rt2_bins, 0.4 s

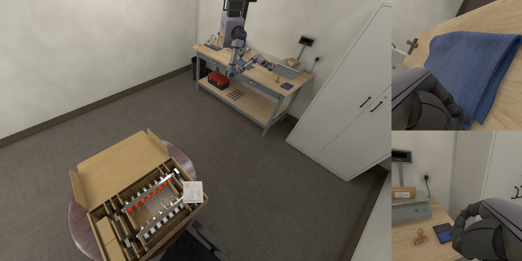R 425 -220 447, 24 50 -83, 97 -13 20, 0, tips 33 78 94, 26 110 121, 5 40 64, -11 37 59, -27 36 54. L 364 602 179, 28 10 -95, -26 96 2, 0, tips 9 -42 125, 21 -51 126, 5 -45 63, -12 -43 56, -28 -40 51. Base. Camera -455 -1856 1338, 4 66 -75, 100 -5 1

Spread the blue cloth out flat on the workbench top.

0 128 129 125 128 131 128 255 128 128 128 128 128 128 128 128 128 128 128 128 128 128 128 128 129 129 128 128 128 255 128 133 130 129 123 130 128 128 129 128 128 129 128 128 128 128 128 128
